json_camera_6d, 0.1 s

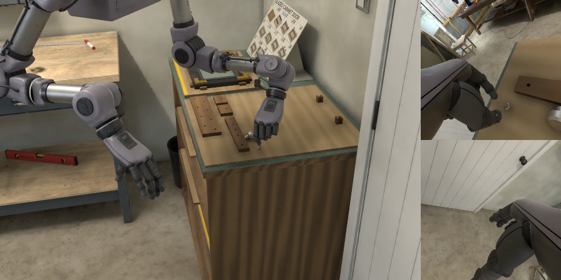R -175 105 1158, -2 90 44, 89 21 -40, 96, tips 15 -12 123, 26 105 124, 5 106 125, -16 106 122, -40 102 103. L 171 -2 1544, 4 86 51, 49 -46 74, 8, tips 15 -30 124, 22 -63 125, 5 -44 74, -11 -40 66, -27 -38 59. Base. Camera 843, -4 -86 -51
{"right": {"position": [-0.175, 0.105, 1.158], "rotation": [0.450, -0.383, 0.807, 0.893, 0.211, -0.399], "gripper": 0.096, "thumb": [0.015, -0.012, 0.123], "index": [0.026, 0.105, 0.124], "middle": [0.005, 0.106, 0.125], "ring": [-0.016, 0.106, 0.122], "little": [-0.040, 0.102, 0.103]}, "left": {"position": [0.171, -0.002, 1.544], "rotation": [-0.870, -0.219, 0.442, 0.492, -0.461, 0.738], "gripper": 0.008, "thumb": [0.015, -0.030, 0.124], "index": [0.022, -0.063, 0.125], "middle": [0.005, -0.044, 0.074], "ring": [-0.011, -0.040, 0.066], "little": [-0.027, -0.038, 0.059]}, "base": [0.000, 0.000, 0.000]}

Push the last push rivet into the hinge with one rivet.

{"right": {"position": [-0.175, 0.105, 1.158], "rotation": [0.451, -0.383, 0.806, 0.893, 0.211, -0.399], "gripper": 0.096, "thumb": [0.015, -0.012, 0.123], "index": [0.026, 0.105, 0.124], "middle": [0.005, 0.106, 0.125], "ring": [-0.016, 0.106, 0.122], "little": [-0.040, 0.102, 0.103]}, "left": {"position": [0.168, 0.002, 1.548], "rotation": [-0.870, -0.219, 0.441, 0.491, -0.462, 0.739], "gripper": 0.007, "thumb": [0.015, -0.031, 0.124], "index": [0.022, -0.061, 0.125], "middle": [0.005, -0.044, 0.074], "ring": [-0.012, -0.040, 0.065], "little": [-0.027, -0.038, 0.059]}, "base": [0.000, 0.000, 0.000]}
